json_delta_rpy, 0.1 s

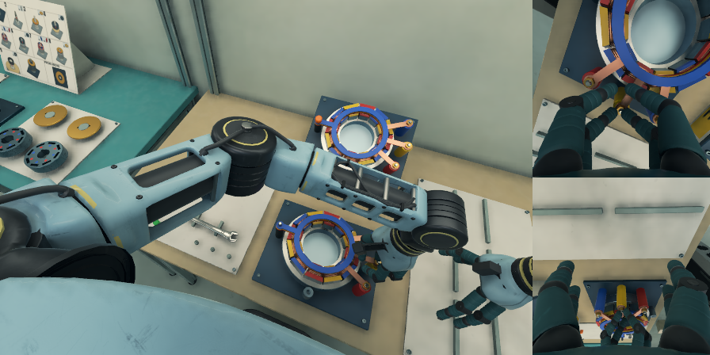R 350 -290 987, 0 26 -97, -100 1 0, 112, tips 19 -66 132, 19 66 131, -19 66 131, -19 -66 131. L 343 -136 973, -4 8 -100, 88 48 0, 8, tips 18 12 131, 19 -12 131, -19 -12 131, -19 7 129. Base. Camera 117 24 1532, 51 21 -83, 38 -93 0

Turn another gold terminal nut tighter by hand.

{"left": {"position": {"x": 1.1, "y": 0.7, "z": -0.1}, "rotation": {"roll": -0.1, "pitch": 0.0, "yaw": -4.2}, "grip": 0.08, "ring": {"ring_x": 0.0, "ring_y": 1.1, "ring_z": 0.0}}}
